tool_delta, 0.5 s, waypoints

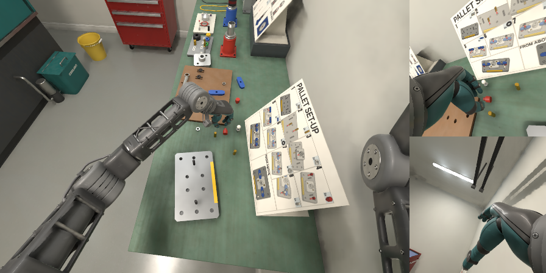R 199 -95 359, -13 37 92, 5 -92 38, 96, tips 15 -12 123, 21 106 124, 4 106 125, -13 107 122. L 68 590 398, 0 100 0, -88 0 -47, 20, tips 15 -30 124, 24 -64 126, 6 -64 125, -10 -40 66. Base. Head 6 60. Camera 1597, 0 87 50, 100 0 0

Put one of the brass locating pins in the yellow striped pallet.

R500500500i500500500r500500500 L480518504500500508499t500500500i500500500m500500500r500500500 B499500500
